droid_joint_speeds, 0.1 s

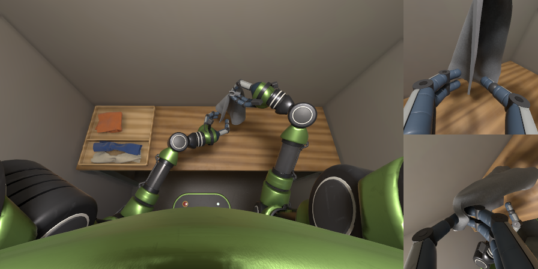R joints 15 -8 135 72 -70 134, 491 -129 379, 46 59 -66, -48 -45 -75, 2, tips 0 -23 144, 12 -3 143, -12 -4 144. L joints -28 -15 112 67 -51 31, 470 -86 242, 80 -53 -29, -55 -83 0, 35, tips 0 27 145, 12 -26 146, -12 -26 146. Torso joints 795. Base. Head 0 66. Camera 92 0 918, 41 0 -91, 0 -100 0

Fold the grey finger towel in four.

[0.00, -0.01, 0.01, 0.00, 0.00, 0.00, 1.00, 0.000, 0.000, 0.000, 0.000, 0.000, 0.000, 0.000, 0.000, 0.000, -0.03, 0.08, -0.15, 0.11, 0.08, -0.16, 0.72, 0.000, 0.000, 0.000, 0.000, 0.000, 0.000, 0.000, 0.000, 0.000, 0.000, 0.000, 0.000, 0.00, 0.00, 0.00]
